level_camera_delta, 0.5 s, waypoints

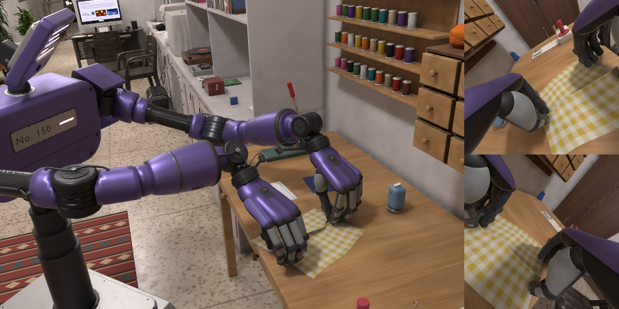R 93 830 1057, 6 100 -8, 69 -10 -72, 77, tips 27 26 217, 37 129 219, 6 129 219, -22 130 213, -48 133 191. L 285 831 1217, 0 100 -1, -59 1 81, 0, tips 25 -64 218, 36 -89 220, 8 -88 218, -22 -88 213, -48 -92 191. Camera 860, -4 42 91, 100 9 0

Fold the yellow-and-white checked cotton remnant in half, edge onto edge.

R499503504503498503494t499507501i500500500m500500500r500500500l500500500 L501505500500500500500t504471489i499517493m500504498r500499500l500500500
